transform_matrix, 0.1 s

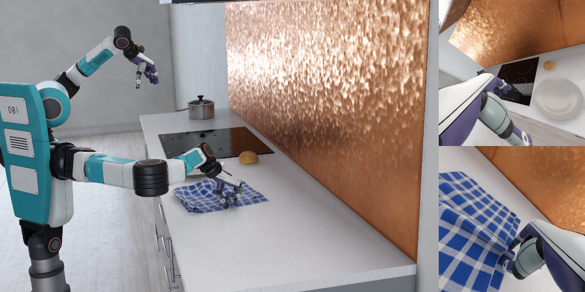R 409 -536 929, 0 0 -100, 79 -62 0, 7, tips 15 29 122, 15 66 123, 6 36 87, -9 31 78, -18 32 70. L 560 -54 1314, 0 0 -100, -100 0 0, 93, tips 15 10 122, 21 -103 119, 4 -105 123, -13 -106 119, -28 -102 98. Camera -1073 -1524 1615, 79 55 -26, 56 -83 -5
right matrix: 0.617 0.787 0.000 0.409 0.787 -0.617 -0.001 -0.536 -0.001 0.001 -1.000 0.929; gripper: 0.007; thumb: 0.015 0.029 0.122; index: 0.015 0.066 0.123; middle: 0.006 0.036 0.087; ring: -0.009 0.031 0.078; little: -0.018 0.032 0.070
left matrix: 0.002 -1.000 -0.001 0.560 -1.000 -0.002 0.000 -0.054 0.000 0.001 -1.000 1.314; gripper: 0.093; thumb: 0.015 0.010 0.122; index: 0.021 -0.103 0.119; middle: 0.004 -0.105 0.123; ring: -0.013 -0.106 0.119; little: -0.028 -0.102 0.098

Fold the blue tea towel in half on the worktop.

right gripper: 0.002; thumb: 0.015 0.033 0.122; index: 0.015 0.063 0.122; little: -0.018 0.032 0.071
left matrix: 0.001 -1.000 -0.001 0.560 -1.000 -0.001 0.000 -0.054 0.000 0.001 -1.000 1.314
